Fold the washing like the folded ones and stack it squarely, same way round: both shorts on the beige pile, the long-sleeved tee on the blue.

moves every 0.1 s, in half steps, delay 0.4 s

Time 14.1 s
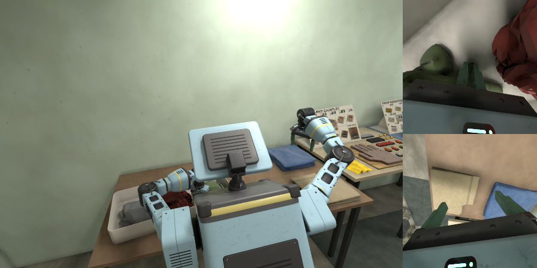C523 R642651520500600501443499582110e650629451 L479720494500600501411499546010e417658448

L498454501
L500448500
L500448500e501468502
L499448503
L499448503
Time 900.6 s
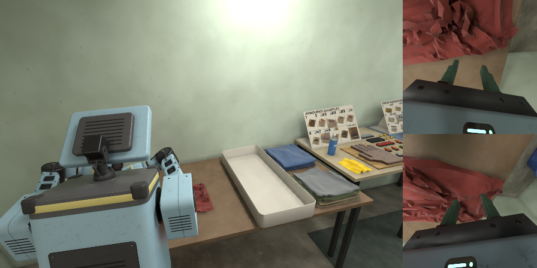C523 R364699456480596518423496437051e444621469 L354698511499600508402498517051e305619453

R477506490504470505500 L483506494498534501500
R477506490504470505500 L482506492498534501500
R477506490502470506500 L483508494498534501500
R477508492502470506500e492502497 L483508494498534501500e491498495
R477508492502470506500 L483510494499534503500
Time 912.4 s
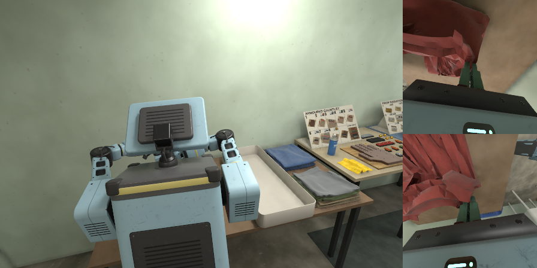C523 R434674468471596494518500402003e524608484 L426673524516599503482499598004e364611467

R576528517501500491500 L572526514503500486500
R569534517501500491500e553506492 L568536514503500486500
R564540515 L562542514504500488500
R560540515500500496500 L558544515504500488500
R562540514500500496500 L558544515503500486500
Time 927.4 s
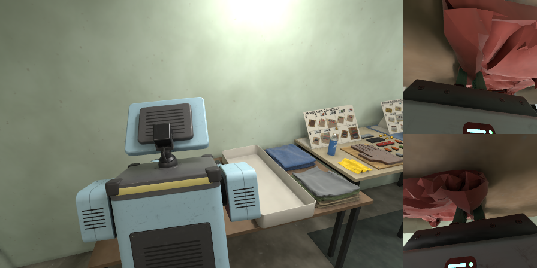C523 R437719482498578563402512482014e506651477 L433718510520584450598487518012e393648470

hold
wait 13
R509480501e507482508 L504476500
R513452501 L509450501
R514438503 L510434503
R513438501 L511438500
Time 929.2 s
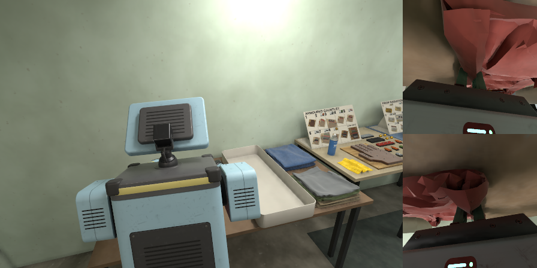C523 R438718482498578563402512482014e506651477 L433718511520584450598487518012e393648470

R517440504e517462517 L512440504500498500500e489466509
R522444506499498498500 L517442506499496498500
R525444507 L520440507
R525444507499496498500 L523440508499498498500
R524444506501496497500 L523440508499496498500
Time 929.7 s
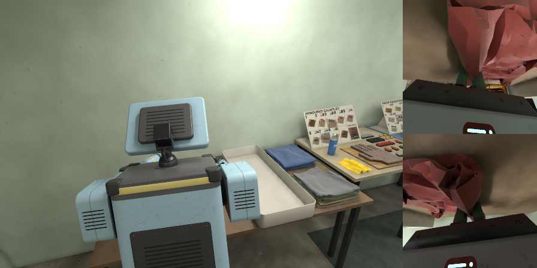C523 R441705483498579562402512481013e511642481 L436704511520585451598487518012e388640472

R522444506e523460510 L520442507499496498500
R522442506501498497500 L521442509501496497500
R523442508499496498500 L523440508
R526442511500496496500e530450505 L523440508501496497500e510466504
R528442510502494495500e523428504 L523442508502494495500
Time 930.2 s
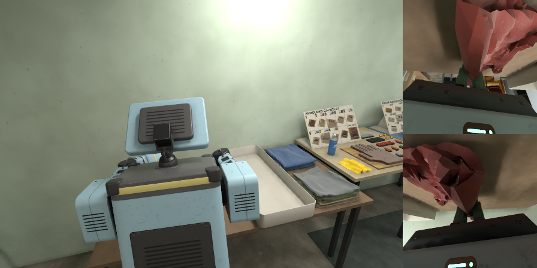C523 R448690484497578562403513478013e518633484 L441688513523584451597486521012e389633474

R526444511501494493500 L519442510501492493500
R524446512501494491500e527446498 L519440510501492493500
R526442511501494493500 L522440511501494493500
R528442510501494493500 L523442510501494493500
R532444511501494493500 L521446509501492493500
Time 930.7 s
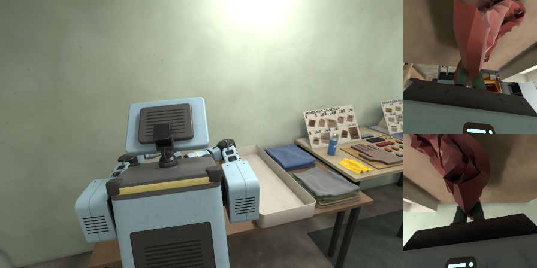C523 R454674487497578563405517475013e526618485 L447673515527584454595483525012e391625475

R531440513503492492500e540440486 L520442511501492493500
R527438513503488490500e537424481 L515440509503488490500
R524438512504486488500 L511440506506484487500
R522438513506484487500 L505442507506482487500
R519434516506482489500e537458479 L503436507506482487500e463472493
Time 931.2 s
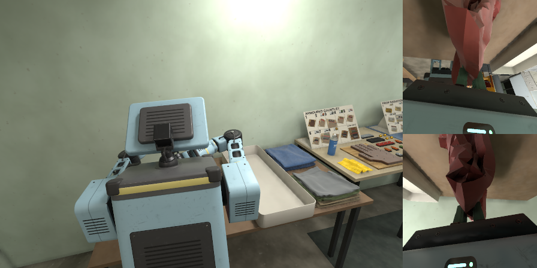C523 R462659490498577564408523469013e535606483 L452657518536583457592476531012e394618475

R521436515506482487500 L505438507506482487500
R519442514506484487500 L505444507506482487500
R512464508503490492500 L503464503
R503488503501496497500
hold
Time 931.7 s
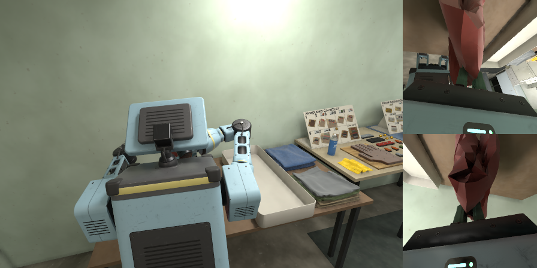C523 R468642494496575567416534457013e545592478 L455641519550580467584466542011e386612474

hold
hold
hold
hold
hold
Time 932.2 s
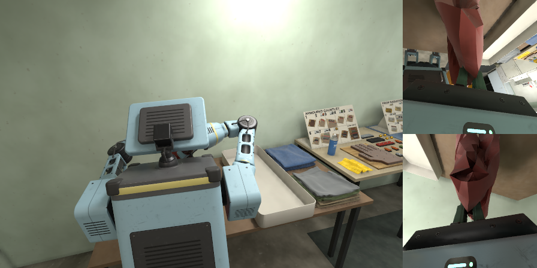C523 R470636495495573568421538453013e547590476 L455635520555578471579461547011e384611473

hold
hold
hold
hold
hold
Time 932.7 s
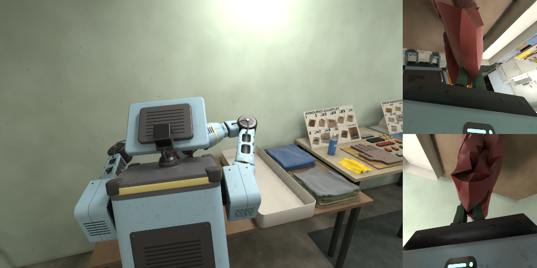C523 R470636495495573568420538453013e547590476 L455635520555578471580461547011e384611473

hold
hold
hold
hold
hold
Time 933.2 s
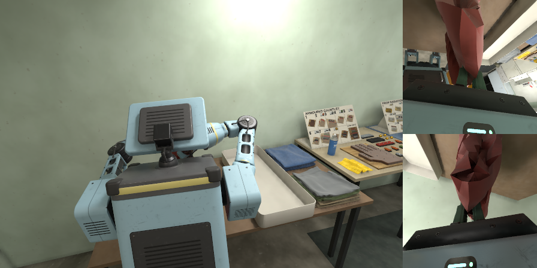C523 R470636495495573568420538453013e547590476 L455635520555578471580461547011e384611473

hold
hold
hold
hold
hold
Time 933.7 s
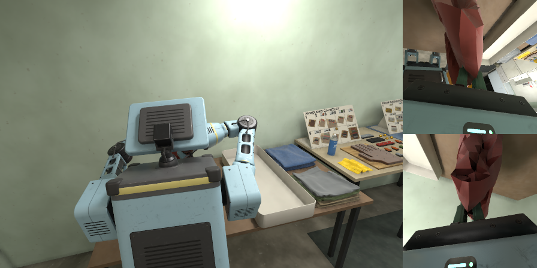C523 R470636495495573568420538453013e547590476 L455635520555578471580461547011e384611473

hold
hold
hold
hold
R503486503505490496500 L496486500504488494500
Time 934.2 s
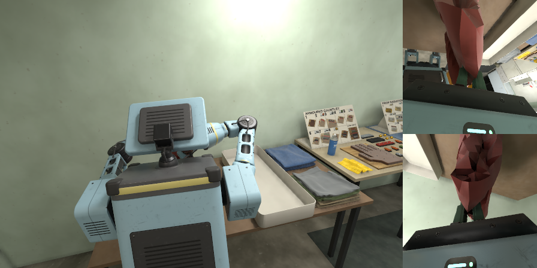C523 R470636495495573568420538453013e547590476 L455635520555578471580461547011e384611473

R505474507507480491500 L490474497509480490500
R506470509509476490500 L486468493511476489500
R505472507509476490500 L486470493509476490500
R507470508509476490500 L487470494508476488500
R508470510511476489500 L488470496508476488500
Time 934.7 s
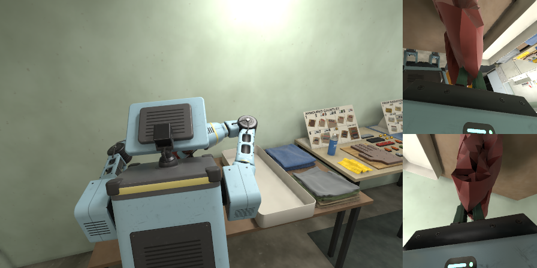C523 R471634496494572569424541450013e549589475 L455633520558578476576459550011e378611472

R506470510511476489500 L488470496508476488500e450492477
R504472509509478490500 L487470494509478490500
R501476508510478492500e526492483 L484476493510478492500
R498480512510478494500 L485480495510478492500
R496482512509478494500 L485482495510478494500
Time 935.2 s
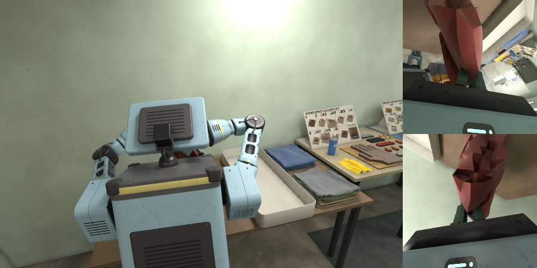C523 R472626498485567573441552439013e557588471 L451626518569573496559447561011e363611467

R496484512509478494500 L486482493509478494500
R496484512510478494500 L486484493509478494500
R496484512511478496500 L484484493510480494500
R494484511509480496500 L483482494511480496500
R494484511509480494500 L483482494509478496500e472482473
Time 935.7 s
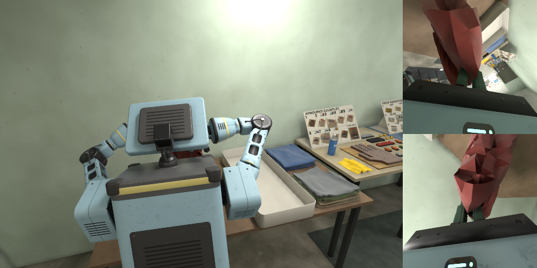C523 R472621501474563574457561433013e563588468 L448620517572567517542438566011e352609460

R496482510510478494500 L483482494509478494500
R496484510511478496500 L484482493510478494500
R494486511510476498500 L486484493509478496500
R492482512510476498500 L487484490510476498500
R491482515510476498500 L487484490510474498500
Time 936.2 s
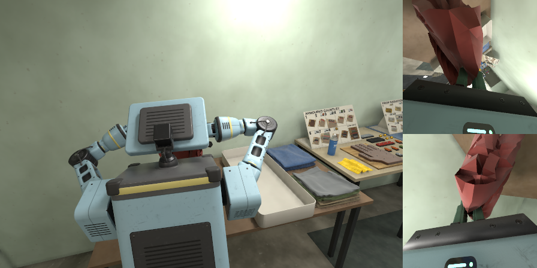C523 R470616505462558573474569432013e569590466 L443615515569562537526431568011e344606453

R488484513510476498500 L487484490511474500500
R488484513513474499500 L485484489511474500500
R488486513513474499500 L487484488511474500500e495478487
R490486513511474500500 L488484487510476498500
R494486511508476499500 L488484487510478498500
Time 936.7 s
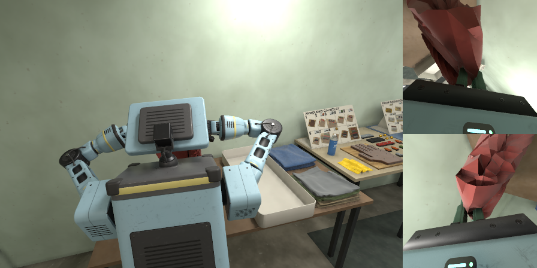C523 R468612508448552568490575435013e573594464 L440611512561556556509424565011e340601449

R496490506506486500500 L491490493508484499500
hold
hold
hold
hold
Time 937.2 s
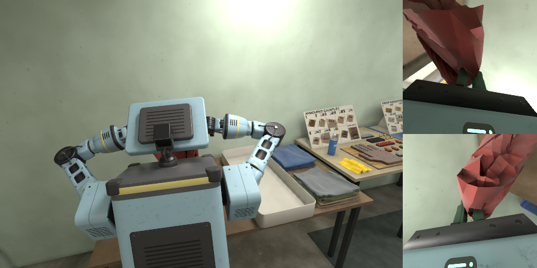C523 R466608512434547559505581441013e576598463 L437607509548549573495419558011e340597446

hold
hold
hold
hold
hold
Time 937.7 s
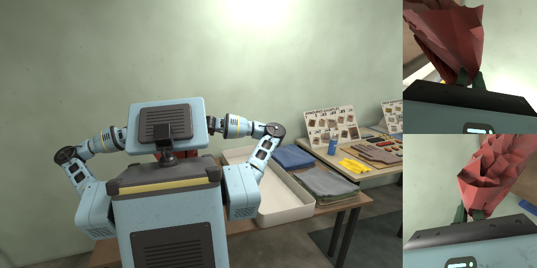C523 R465608512434546559505581442013e576598463 L436607509546549574495418557011e340597446

hold
hold
hold
hold
hold
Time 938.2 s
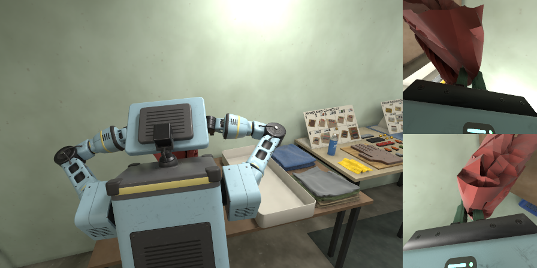C523 R466608512434546559505581442013e576598463 L436607509546549574495418558011e340597446

hold
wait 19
R501500504500504496500e494488500 L497498503499496503500
R502500510499508492500 L494500507497490508500
R501500513498512490500 L495500509495488509500
R501500513498512490500 L496498510497488508500
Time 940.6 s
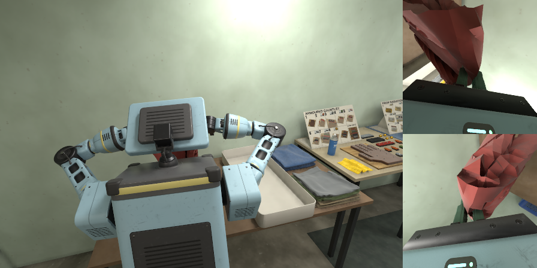C523 R465608512434546559505581442013e576598463 L436607509546549574495418558011e340597446

R502500510498512490500 L494498511497488510500
R502500510496512491500 L494498511497486510500
R503498512498512490500 L494498511497486508500
R502500510498512490500 L493500509497488508500
R502500506 L496500506498492505500
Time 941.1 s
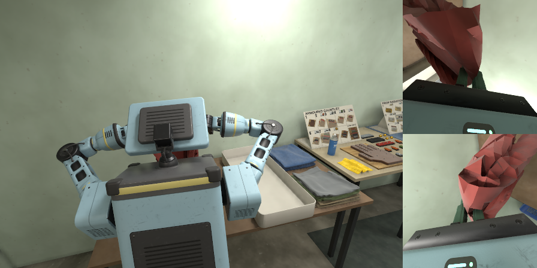C523 R466609514443552564505580440013e571593465 L436607511537554575495420560011e344593449

L496498501
R504498500501502497500
hold
hold
R502500499
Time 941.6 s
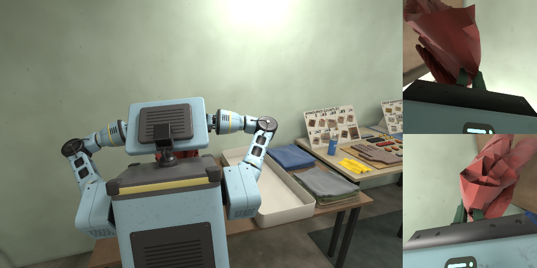C523 R465609516451556567505578438013e567590466 L435607514527558577494421562011e348590451

hold
hold
hold
hold
hold
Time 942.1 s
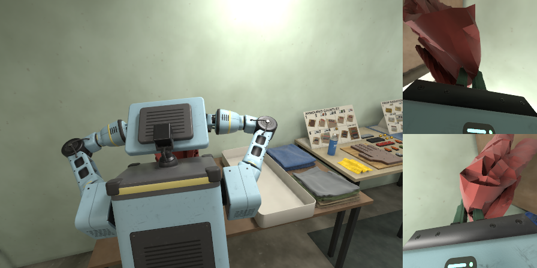C523 R466609516452556567505578438013e567590467 L435607514527558577494421562011e348590451

hold
hold
hold
hold
hold
hold
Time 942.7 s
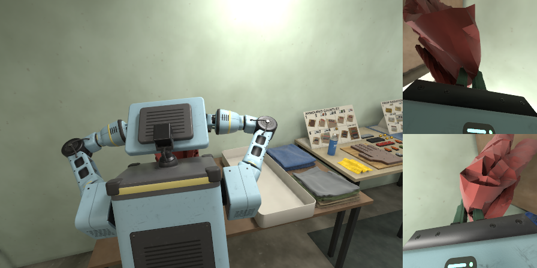C523 R466609516452556567505578438013e567590467 L435607514527558577494421562011e348590451

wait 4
B500498500
B500495500
B501493500
B501491500
B501490500
B500488500
B501487500
B501485500
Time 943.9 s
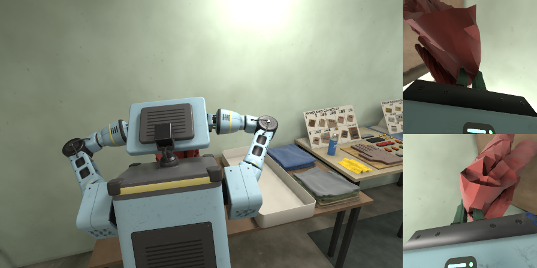C523 R468608517452556567505578438013e570590467 L437607514527558577494421562011e350590451

B501483500
B501481500
B502480500
B502478500
B501477500
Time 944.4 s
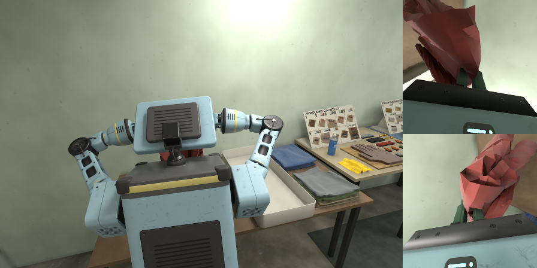C523 R475608518452557567505578438013e577590468 L444607515527558577494421562011e358590452

B501475500
B502474500
B502472500
B502471500
B502470501
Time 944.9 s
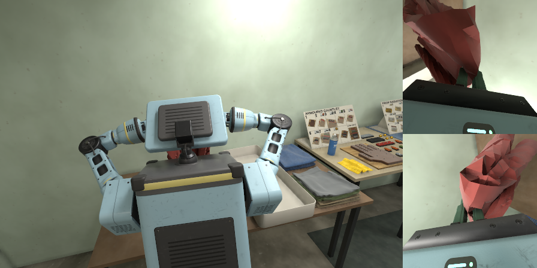C523 R486609520452557567505578438013e589590470 L455607517527558577494421562011e370590454

B502469501
B502468500
B503466500
B503465500
B502464500
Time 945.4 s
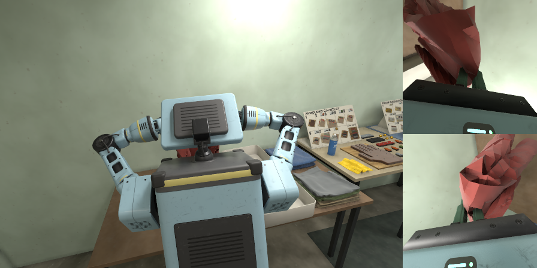C523 R501609522452557567505578438013e604590472 L470607519527558577494421562011e385590456

B502464500
B503463500
B503462500
B503461500
B502461500
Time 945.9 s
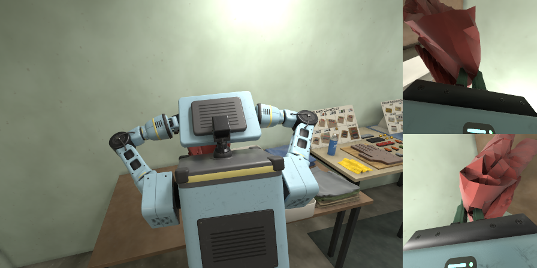C523 R520609525452557567505578438013e623590475 L489607522527558577494421562011e404590459

B502460500
B503459500
B503459500
B503459500
R503500501 B503459500
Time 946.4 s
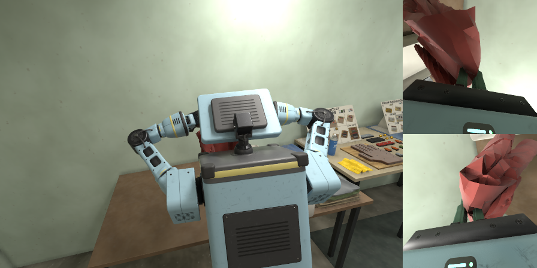C523 R540609528452557567505578438013e644590478 L510607525527558577494421562011e425590462

B503459500
B503458500
B503458501
B503458501
B503459500
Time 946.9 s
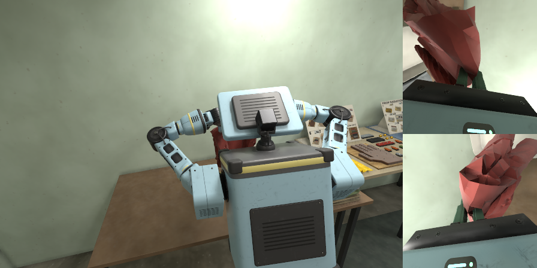C523 R562609531452556567505578438013e666590482 L531607528527558577494421562011e447590466

B503459500
B502460500
B502460500
B503460500
B503460500
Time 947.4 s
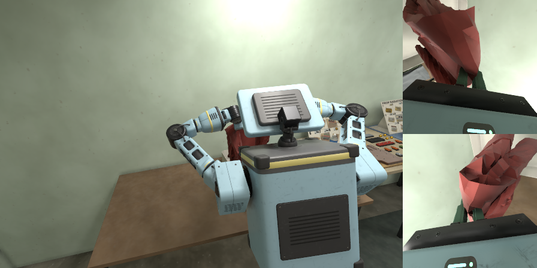C523 R584609535452556567505578438013e688590485 L553607532527558577494421562011e469590469

B503461500
B503462500
B502463500
B502464500
B502465500
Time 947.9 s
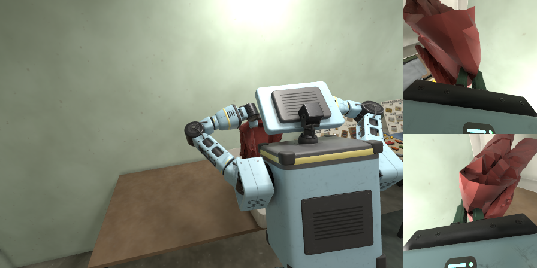C523 R605609538452557567505578438013e709590489 L575607535527558577494421562011e490590472

B503466500
B503466500
B502467500
B502469501
B502471501
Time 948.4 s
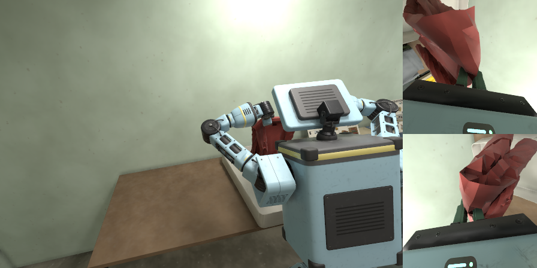C523 R625609541452556567505578438013e728590491 L594607538527558577494421562011e509590475

B502472500
B502473500
B502474500
B502475500
B501477500
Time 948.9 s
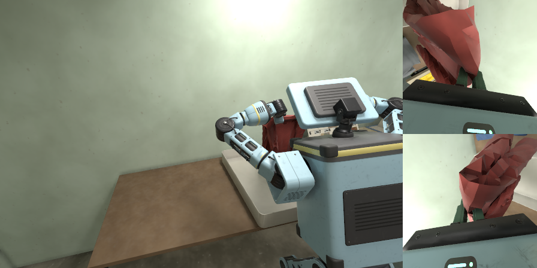C523 R641608543452556567505578438013e744590494 L611607540526558577494421562011e525590477

B501479500
B501480500
B501482500
B501483500
B501485500
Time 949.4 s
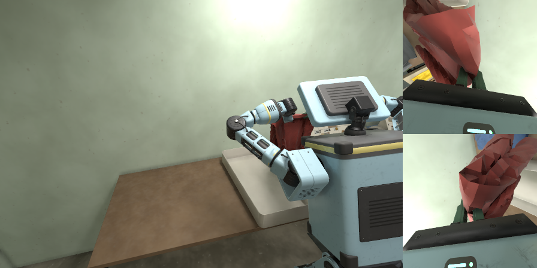C523 R654609545452556567505578438013e757590496 L624607542526558577494421562011e538590479

B501487500
B501489500
B501491500
B501492500
B500494500
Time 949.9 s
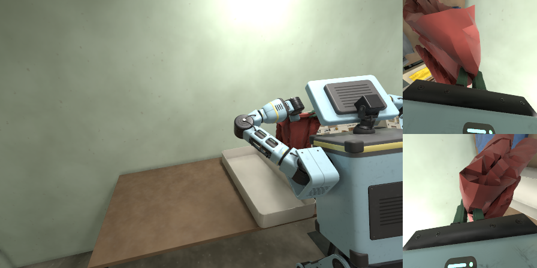C523 R664609547452556567505578438013e766590497 L633607544526558577494421562011e546590481

B500496500
B500498500
hold
hold
hold
